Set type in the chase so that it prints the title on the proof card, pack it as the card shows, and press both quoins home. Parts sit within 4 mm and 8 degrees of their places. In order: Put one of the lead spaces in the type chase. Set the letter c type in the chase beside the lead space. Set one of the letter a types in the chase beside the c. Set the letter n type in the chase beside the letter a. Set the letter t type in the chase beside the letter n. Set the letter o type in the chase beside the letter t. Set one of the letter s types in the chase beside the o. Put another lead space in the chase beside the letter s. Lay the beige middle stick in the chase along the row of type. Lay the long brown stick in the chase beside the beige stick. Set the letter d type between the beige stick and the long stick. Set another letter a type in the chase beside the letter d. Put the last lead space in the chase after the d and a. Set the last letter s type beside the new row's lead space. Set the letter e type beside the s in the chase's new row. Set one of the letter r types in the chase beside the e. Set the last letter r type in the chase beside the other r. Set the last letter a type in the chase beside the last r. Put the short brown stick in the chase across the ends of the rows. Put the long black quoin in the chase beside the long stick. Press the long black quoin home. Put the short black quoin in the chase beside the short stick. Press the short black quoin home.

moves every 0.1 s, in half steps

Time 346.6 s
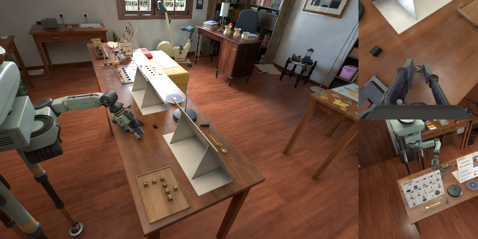C537 R454679451555583488478500403024e332652462

R504496498508500530500
R504496500508500532500
R504496500508500534500e566422528
R504496500506500534500
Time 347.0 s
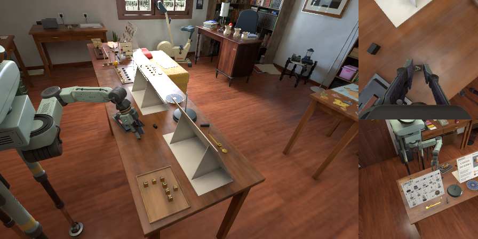C537 R454678451534594492478500403024e344638468

R504496498506502532500
R504498498506500528500
R504494500507500524500
R504494500505500522500
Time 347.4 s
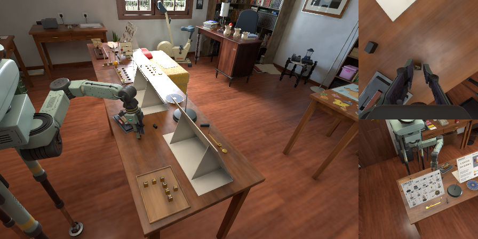C537 R455677450515599497477500403024e357627471

R504498500505500520500
R502500500503500518500e538472498
R502498500503500514500
R502496500503500510500
